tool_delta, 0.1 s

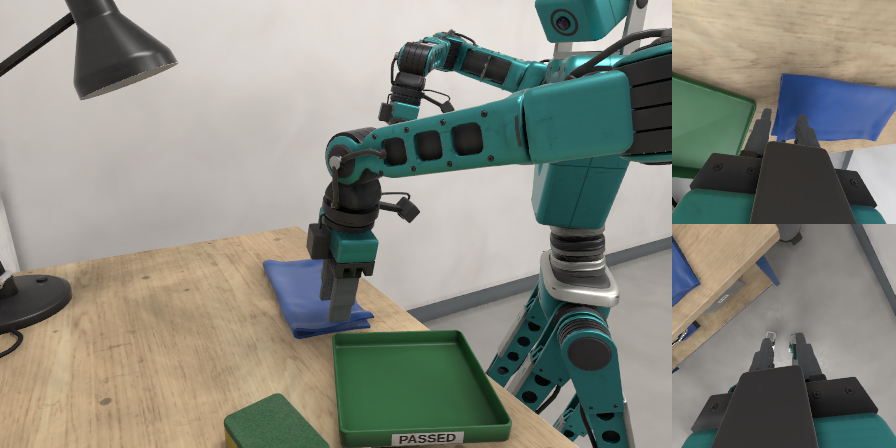R 116 200 973, -21 98 -2, -1 2 100, 34. L -1 307 551, -13 98 14, -27 -17 95, 36. Camera 354, 0 33 94, 100 0 0

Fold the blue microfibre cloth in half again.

R500500500 L499502513500500500500
